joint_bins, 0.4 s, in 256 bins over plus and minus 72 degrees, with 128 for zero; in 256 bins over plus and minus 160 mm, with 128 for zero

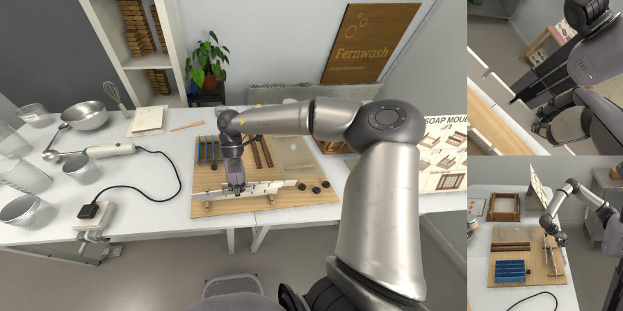R joints 126 24 53 99 152 91 52, 366 -47 137, -1 -1 -100, -100 0 1, 0, tips 12 33 104, 20 44 106, 5 45 105, -8 35 48. Torso joints 844. Base. Head -6 49. Camera 129 -9 564, 66 -6 -75, -10 -100 0

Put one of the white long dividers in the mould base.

127 120 127 118 126 135 115 0 128 128 128 128 128 128 128 128 128 128 129 127 129 128 128 128 128 128
